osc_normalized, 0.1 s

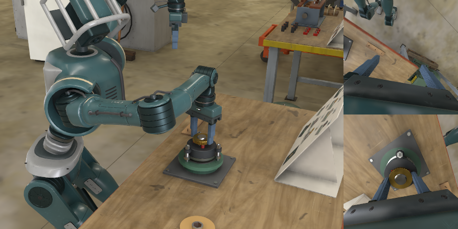R 431 -123 115, 0 0 -100, -75 66 0, 58. L 325 328 295, 0 0 -100, 0 100 0, 110. Base. Camera 371 -1418 822, -3 90 -44, 100 4 2

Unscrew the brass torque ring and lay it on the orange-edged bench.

[0.000, 0.000, 0.000, 0.000, 0.000, 0.000, -0.27, 0.000, 0.000, 0.000, 0.000, 0.000, 0.000, -1.00, 0.000, 0.000, 0.000]
